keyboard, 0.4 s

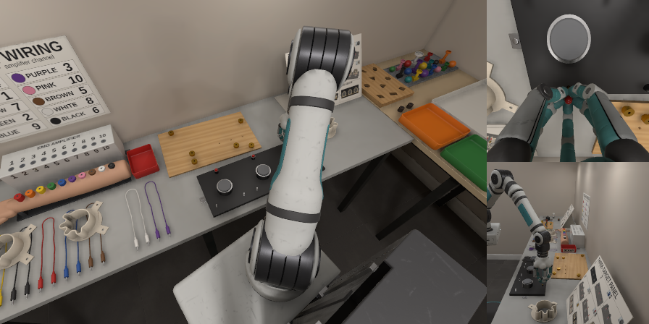R 192 761 679, 0 100 0, -88 0 48, 9, tips 0 -12 146, 12 -4 146, 8 11 146, -7 10 146, -12 -3 146. Base. Head -37 54. Camera 816, 0 81 59, 100 0 0

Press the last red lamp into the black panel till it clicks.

> f10 z2 index 0 1 0 middle 0 0 1 ring 0 0 1 little 0 -1 1
